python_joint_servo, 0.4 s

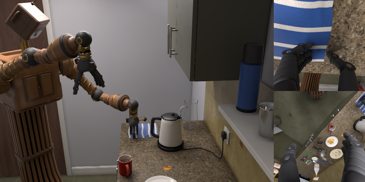R joints 110 -20 4 7 -113 -68, 680 1 557, 0 0 -100, 0 100 0, 126, tips 0 -75 145, 23 74 147, 0 74 147, -23 74 147. L joints 11 34 82 -147 94 -50, 493 484 18, -1 1 -100, 71 -71 -1, 39, tips 0 29 145, 23 -28 147, 0 -28 147, -23 -28 147. Torso joints 877. Camera 1718 -712 986, -66 67 -35, 72 70 -3
right.servo_j([1.925, -0.348, 0.067, 0.128, -1.970, -1.193])
right.gripper.move(0.126)
right.move_thumb(0.000, -0.075, 0.145)
right.move_index(0.023, 0.074, 0.147)
right.move_middle(0.000, 0.074, 0.147)
right.move_ring(-0.023, 0.074, 0.147)
left.servo_j([0.184, 0.599, 1.429, -2.559, 1.644, -0.867])
left.gripper.move(0.039)
left.move_thumb(0.000, 0.029, 0.145)
left.move_index(0.023, -0.028, 0.147)
left.move_middle(0.000, -0.028, 0.147)
left.move_ring(-0.023, -0.028, 0.147)
torso.move(0.877)

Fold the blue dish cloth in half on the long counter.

right.servo_j([1.902, -0.349, 0.111, 0.122, -1.992, -1.190])
left.servo_j([0.184, 0.596, 1.422, -2.563, 1.641, -0.870])
left.gripper.move(0.024)
left.move_thumb(0.000, 0.018, 0.142)
left.move_index(0.023, -0.022, 0.146)
left.move_middle(0.000, -0.022, 0.146)
left.move_ring(-0.023, -0.022, 0.145)
